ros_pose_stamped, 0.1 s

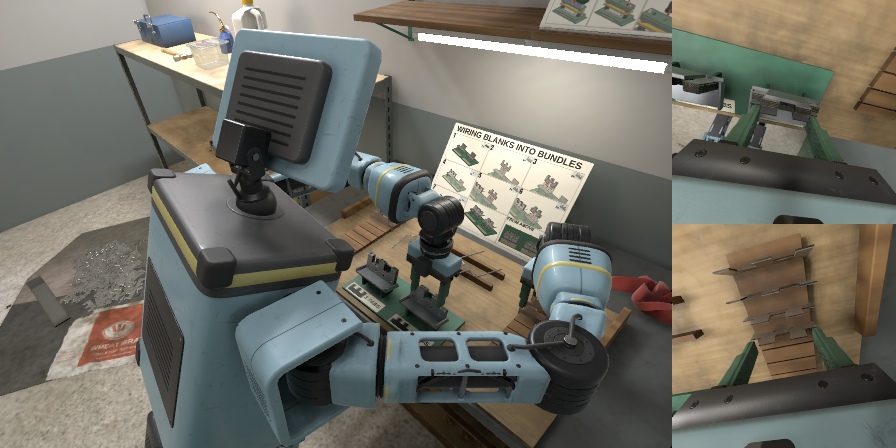R 587 -302 64, 0 0 -100, 12 -99 -1, 77. L 402 -129 107, -13 -1 -99, 12 -99 0, 64. Base. Camera -71 -578 800, 39 70 -60, 83 -55 -10
right_pose: {position: {x: 0.5874, y: -0.3020, z: 0.0643}, orientation: {x: -0.998, y: -0.061, z: 0.002, w: 0.003}}
right_gripper: {position: 0.0770}
left_pose: {position: {x: 0.4020, y: -0.1290, z: 0.1073}, orientation: {x: 0.996, y: 0.061, z: -0.065, w: 0.002}}
left_gripper: {position: 0.0640}
base: {forward: 0.0000, left: 0.0000, turn_left: 0.000}

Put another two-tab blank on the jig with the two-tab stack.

right_pose: {position: {x: 0.5873, y: -0.3019, z: 0.0626}, orientation: {x: -0.998, y: -0.061, z: 0.001, w: 0.003}}
left_pose: {position: {x: 0.4010, y: -0.1284, z: 0.1064}, orientation: {x: 0.996, y: 0.061, z: -0.065, w: 0.001}}
left_gripper: {position: 0.0544}
